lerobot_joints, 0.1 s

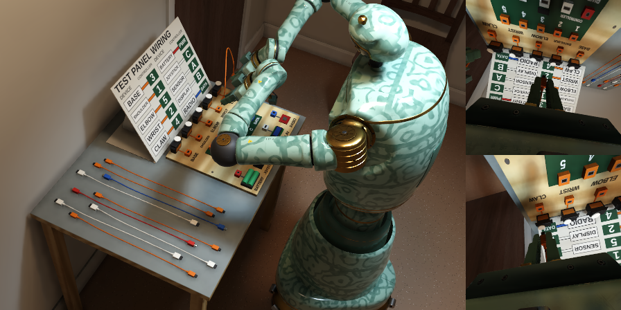R joints 109 36 -116 118 67 -80 121, 557 -148 124, 60 -1 -80, 1 100 0, 12. L joints 85 20 -80 120 85 -131 134, 514 37 189, 63 0 -78, 1 100 2, 12. Torso joints 230. Base. Camera 60 1255 1433, 21 -62 -76, -91 -41 9
{"right_j1.pos": 109.0, "right_j2.pos": 36.2, "right_j3.pos": -116.4, "right_j4.pos": 118.0, "right_j5.pos": 66.7, "right_j6.pos": -80.2, "right_j7.pos": 120.9, "right_grip.pos": 11, "left_j1.pos": 84.9, "left_j2.pos": 19.8, "left_j3.pos": -79.6, "left_j4.pos": 119.7, "left_j5.pos": 84.8, "left_j6.pos": -130.6, "left_j7.pos": 134.3, "left_grip.pos": 11, "t1.pos": 230.4, "forward.pos": 0.0, "left.pos": 0.0, "turn_left.pos": 0.0}

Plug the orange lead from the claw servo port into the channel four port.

{"right_j1.pos": 102.5, "right_j2.pos": 34.4, "right_j3.pos": -118.1, "right_j4.pos": 112.6, "right_j5.pos": 58.1, "right_j6.pos": -76.0, "right_j7.pos": 121.5, "right_grip.pos": 0, "left_j1.pos": 85.3, "left_j2.pos": 19.5, "left_j3.pos": -78.9, "left_j4.pos": 119.1, "left_j5.pos": 87.7, "left_j6.pos": -130.5, "left_j7.pos": 133.8, "left_grip.pos": 0, "t1.pos": 231.7, "forward.pos": 0.0, "left.pos": 0.0, "turn_left.pos": 0.0}
